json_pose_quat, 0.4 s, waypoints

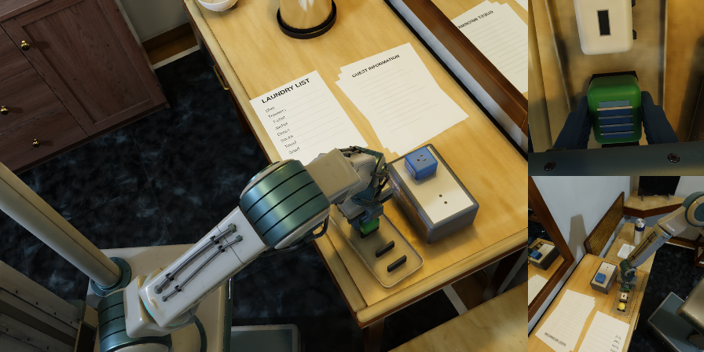R 467 295 49, 0 0 -100, 85 52 0, 43. Camera 431 -236 1152, -15 51 -85, 99 1 -17
{"arm": {"position": [0.467, 0.295, 0.049], "rotation": [0.000, 0.489, 0.872, 0.000], "gripper": 0.043}}

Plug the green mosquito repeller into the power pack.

{"arm": {"position": [0.467, 0.294, 0.064], "rotation": [0.000, 0.489, 0.872, 0.001], "gripper": 0.033}}
